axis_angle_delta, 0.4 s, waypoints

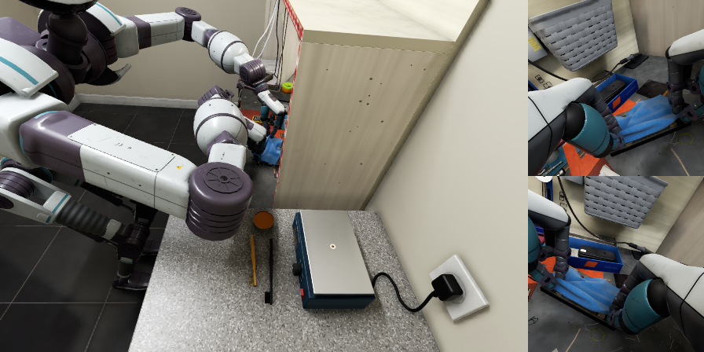R 629 90 50, 15 17 -97, 92 -38 8, 0, tips 21 46 154, 25 65 155, 9 56 78. L 688 207 54, -4 -25 -97, -89 44 -8, 0, tips 22 -49 153, 24 -68 156, 9 -56 79. Camera 590 -658 647, 7 71 -70, 100 -3 8

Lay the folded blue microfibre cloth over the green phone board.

right position: -0.4 0.2 0.0; thumb: 0.1 0.1 -0.2; index: 0.0 0.2 -0.1; middle: 0.0 0.0 0.7
left position: -0.4 0.2 -0.2; thumb: 0.0 0.1 -0.1; index: 0.0 0.0 -0.1; middle: 0.0 0.1 0.7
